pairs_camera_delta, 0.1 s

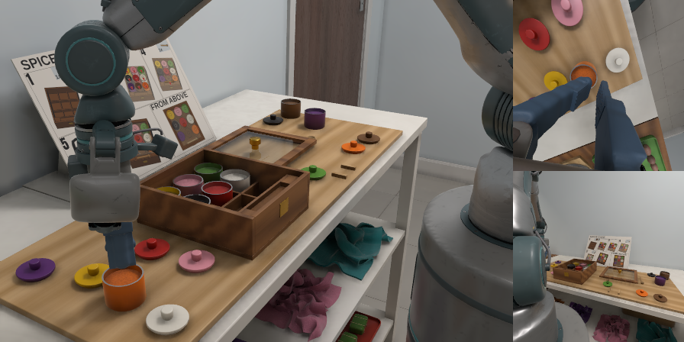R -170 107 671, 3 93 35, 28 33 -90, 13. Base. Camera 1270, 0 -91 -41

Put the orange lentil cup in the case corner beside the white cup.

position x=-2 y=+13 z=+3 rotation rx=-0.4 ry=+1.5 rz=+1.1 | base forward=+0 left=+0 turn_left=+0.0
